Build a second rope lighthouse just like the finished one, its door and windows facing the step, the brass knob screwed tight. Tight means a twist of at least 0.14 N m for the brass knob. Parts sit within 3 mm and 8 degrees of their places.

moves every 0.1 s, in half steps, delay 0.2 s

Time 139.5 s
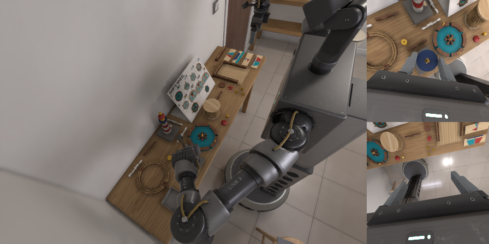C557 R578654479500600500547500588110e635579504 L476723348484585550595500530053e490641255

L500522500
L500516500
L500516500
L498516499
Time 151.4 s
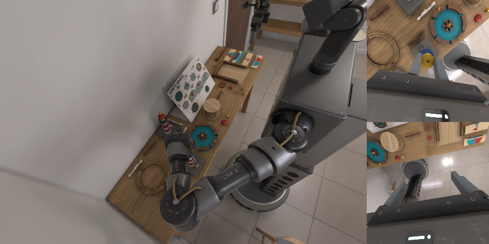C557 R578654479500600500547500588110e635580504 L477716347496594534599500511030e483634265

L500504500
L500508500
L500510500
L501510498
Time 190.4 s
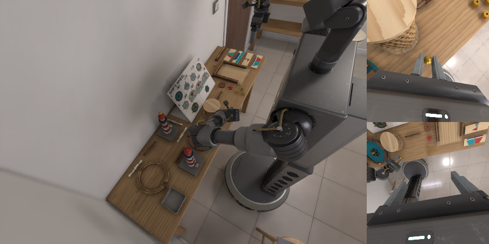C557 R578654479500600500547500588110e635579505 L541767429494582557600500509021e495687350

L447444423500512500500
L444444423498512499500
L444444426498512499500e451432414
L442446425500512500500e459430408
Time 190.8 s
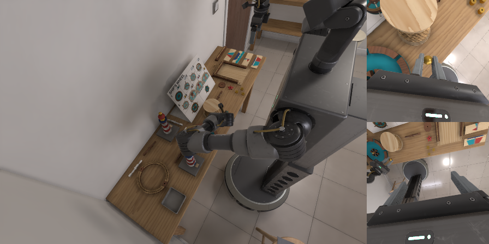C557 R578654479500600500547500588110e635579505 L531755415499582557600501502021e482676335

L444446423500512500500
L442446422500510500500
L445448422500510500500
L442448419500508500500
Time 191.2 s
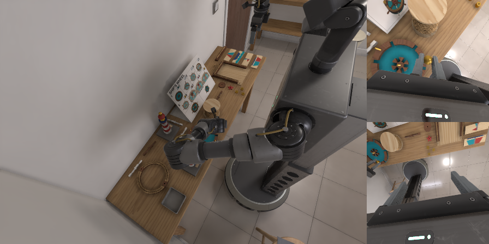C557 R578654479500600500547500588110e635579505 L519744399503582557600500493021e474662316

L439448420500506500500e506434389
L439450422e515438393
L441448424e522438397
L441448424498498499500
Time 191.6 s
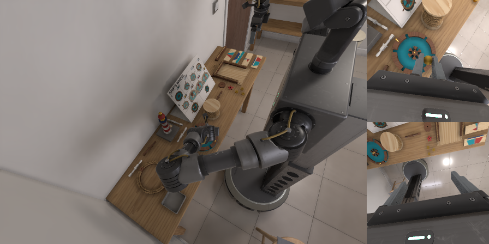C557 R578654479500600500547500588110e635579505 L507733382506582557599501488021e473649293

L438448424498494499500
L434448423500486500500
L433450427500480500500
L438458434500476500500
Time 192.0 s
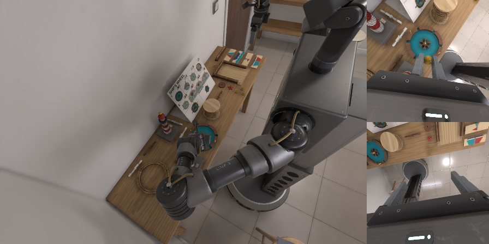C557 R578654479500600500547500588110e635579505 L495722366506582557599500489021e480638271

L445468445500478500500
L456482459500482500500
L467494471499486502500
L480508484499490502500
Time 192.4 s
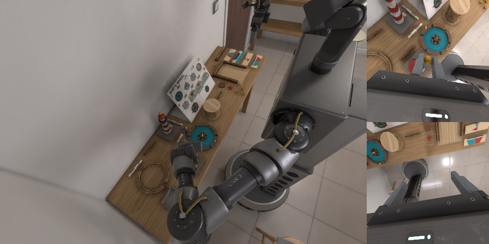C557 R578654479500600500547500588110e635579505 L482713352498582557600500504021e490634255

L492516491
L498514496
hold
hold
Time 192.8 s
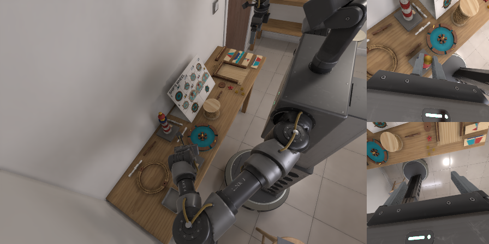C557 R578654479500600500547500588110e635579505 L478714348493582557599500511021e493634251

hold
L499500502
L496500502
L496502502500500497500
L497504500
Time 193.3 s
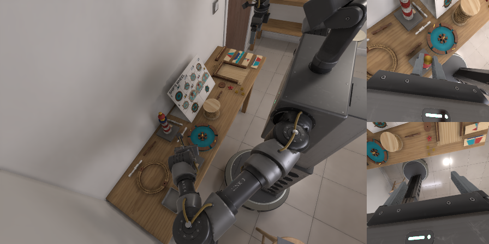C557 R578654479500600500547500588110e635579505 L477715348493582557599501511021e493635251

L498506499500500500500
hold
L500502500
L500502500
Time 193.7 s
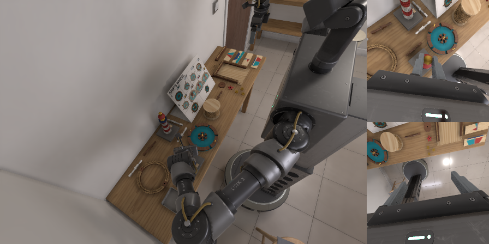C557 R578654479500600500547500588110e635579505 L477716348494582556599500511021e492635252

L500504500
L499504502
hold
L499504502
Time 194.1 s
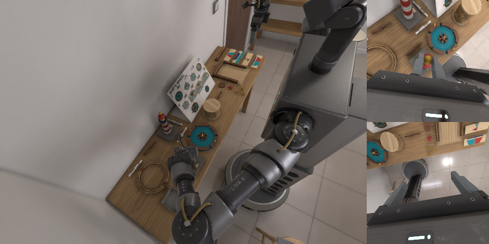C557 R578654479500600500547500588110e635579505 L477716348494582557599500511021e492635252

L499506502
L499500502
hold
hold
hold
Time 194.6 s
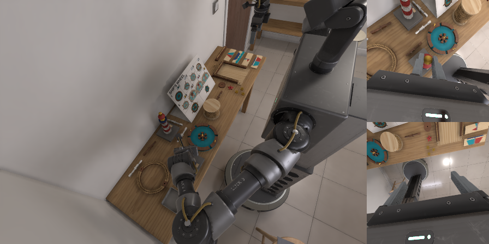C557 R578654479500600500547500588110e635579505 L477716348494582556599500511021e492635252

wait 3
L497504500
L498508499
L498512499
L497514500
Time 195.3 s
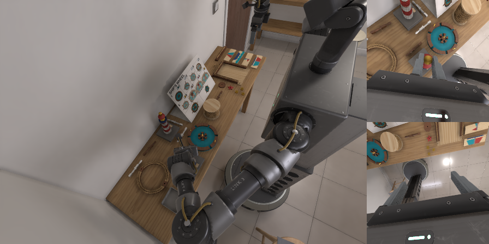C557 R578654479500600500547500588110e635579505 L477716348494582557599500511021e492635252

L497512500
L497500500
hold
hold
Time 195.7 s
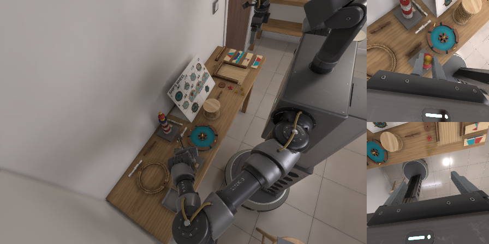C557 R578654479500600500547500588110e635579505 L477718348494582557599500511021e492636252

hold
hold
hold
hold
L496502499
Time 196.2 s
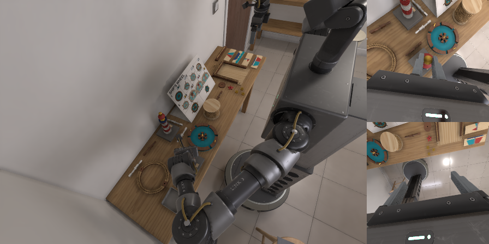C557 R578654479500600500547500588110e635579505 L477718348494582557599500511021e492636252

L496504499
hold
hold
L496506499
L497506500
hold
L498506499
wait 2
L497504500
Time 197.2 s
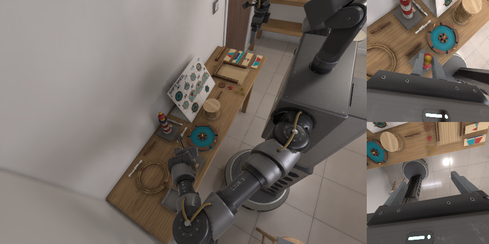C557 R578654479500600500547500588110e635579505 L477718348494582557599500511021e492636252

hold
L500504500
hold
L500506500
L500506497
L500504497
hold
L497504497
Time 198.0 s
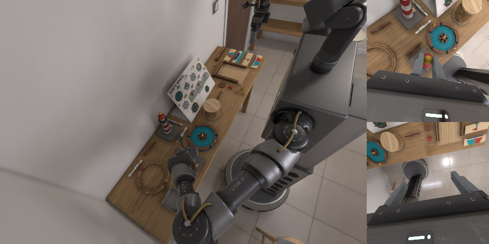C557 R578654479500600500547500588110e635579505 L477718348494582557599500511021e492636252

hold
L496506499
hold
hold
L496504502
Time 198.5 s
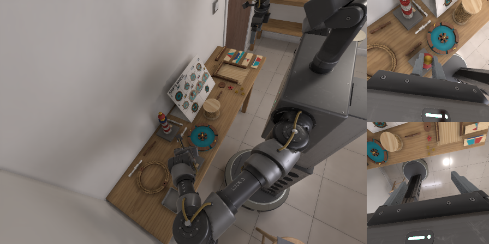C557 R578654479500600500547500588110e635579505 L477718348494582557599500511021e492636252

hold
L497506503
L497506503500500500500
L500504503
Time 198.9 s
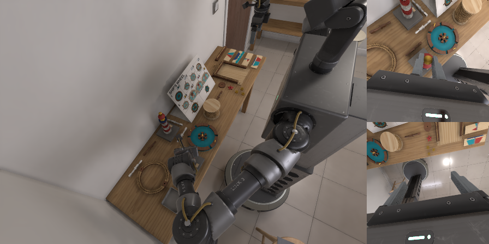C557 R578654479500600500547500588110e635579505 L477718348494582557599500511021e492636252

L502504504
hold
L502504501
L504504501
hold
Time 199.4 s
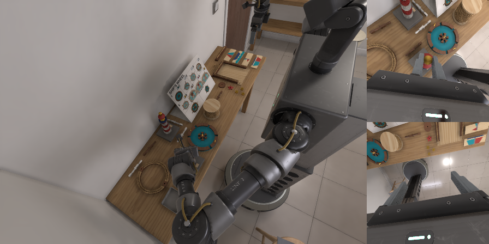C557 R578654479500600500547500588110e635579505 L477718348494582557599500511021e492636252

L504504498
hold
L505504497
L504504495
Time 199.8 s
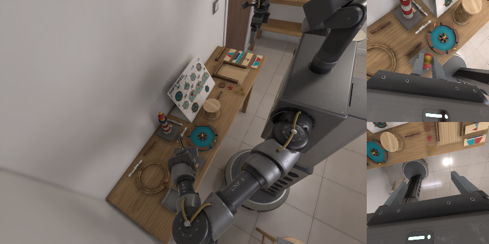C557 R578654479500600500547500588110e635579505 L477718348494582557599500511021e492636252

L502506494
L499506494
hold
L499504492
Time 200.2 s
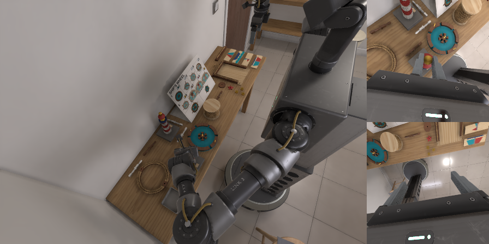C557 R578654479500600500547500588110e635579505 L477718348494582557599500511021e493636252

L496506492
L495506493
L495506496
L494506498497500500500
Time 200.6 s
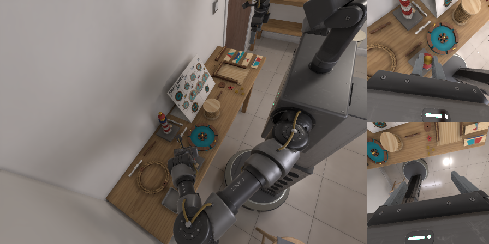C557 R578654479500600500547500588110e635579505 L477718347494582558599500511021e493636251

L494506501
L493506499
L492506501
L492506501
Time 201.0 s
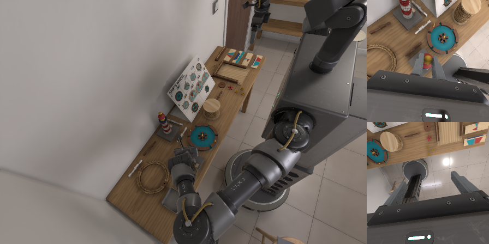C557 R578654479500600500547500588110e635579505 L477718348494582557599500510021e493636252

L493506502
L495506503
L496506505
L499504504
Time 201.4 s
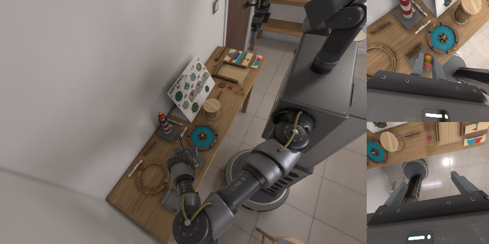C557 R578654479500600500547500588110e635579505 L477718348494582557599499511021e492636252

L501504506
L502504507
L504504508
L505504507
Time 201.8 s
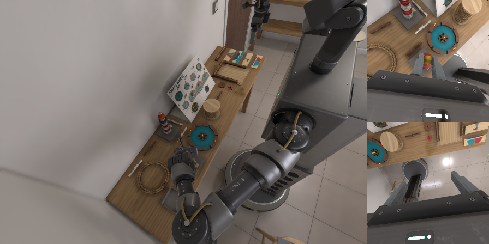C557 R578654479500600500547500588110e635579505 L477718348494582557599500511021e492636252

hold
L503504503
L504504501
L506504499
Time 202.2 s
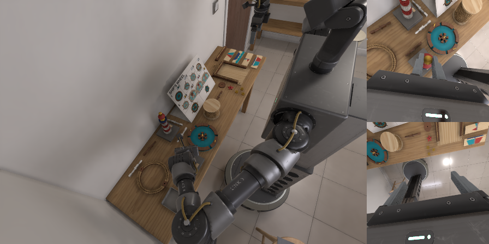C557 R578654479500600500547500588110e635579505 L477718348493582556599501511021e492636253

L507504498
L508504496
L508504496
L509504495
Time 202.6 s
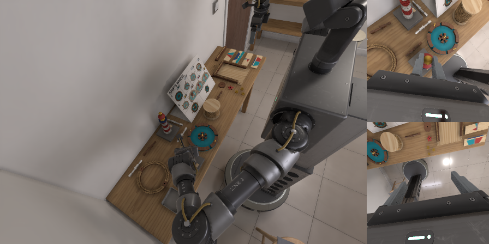C557 R578654479500600500547500588110e635579505 L477718348493582557599500511021e492636252

L509506495
L508506494
L505506494
L502506494
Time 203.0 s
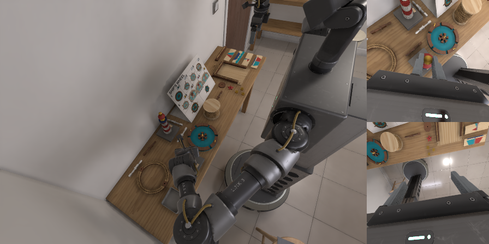C557 R578654479500600500547500588110e635579505 L478718347493582557599501511021e493636251

L501506493
L499506492
L498506490
L497506487
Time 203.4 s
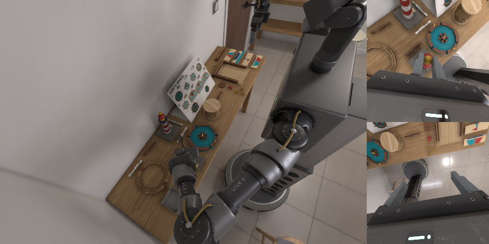C557 R578654480500600500547500588110e635579505 L477718347493582557599500511021e493636251

L498506490
hold
L498508493
L495506493
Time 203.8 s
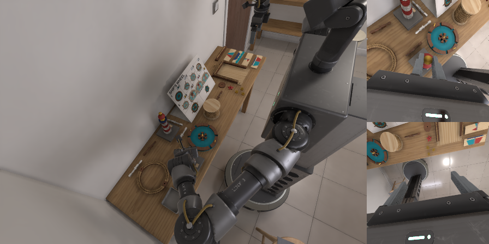C557 R578654479500600500547500588110e635579505 L477717347494581558599500511021e494636251

L497506495
L495506496
L493506499
L493506499
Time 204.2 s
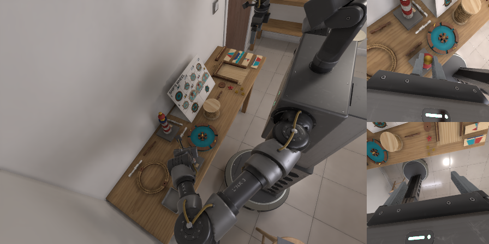C557 R578654479500600500547500588110e635579505 L477718347494582558599500511021e493636251

L492506501
L490506502
L490506502
L490506502
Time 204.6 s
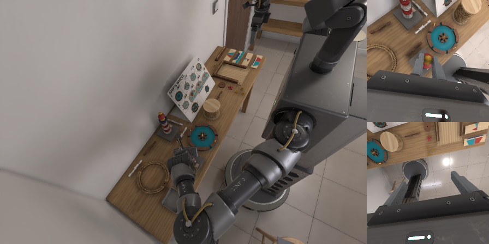C557 R578654479500600500547500588110e635579505 L477718347494582557599499510021e493636252

hold
L494506501
L497506500
L497506503
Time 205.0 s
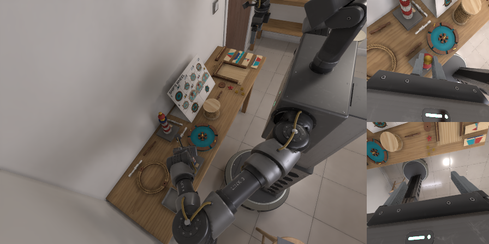C557 R578654479500600500547500588110e635579505 L476717348495582557599499510021e492636253

L497506503
L501504506
L502504507
L504504508
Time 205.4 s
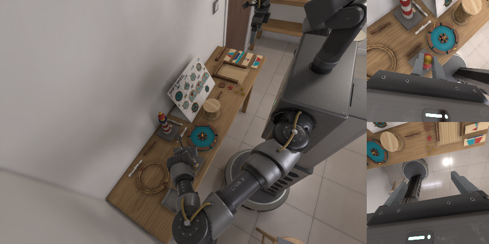C557 R578654479500600500547500588110e635579505 L476718348494582557599500511021e492636253

hold
L504506508
L504504508
L503504505
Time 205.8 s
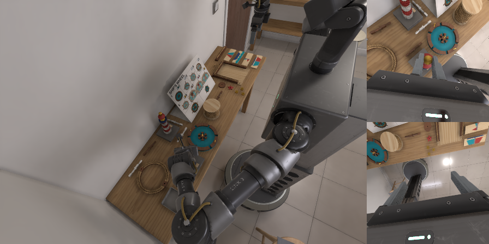C557 R578654479500600500547500588110e635579505 L477718348493582556599500511021e492636253

L505504504
hold
L503504503
L504504501
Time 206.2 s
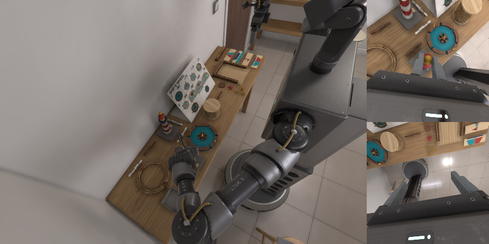C557 R578654479500600500547500588110e635579505 L478718349493582557599501511021e492636253

L506504499
L507504498
L507504498
L509504495
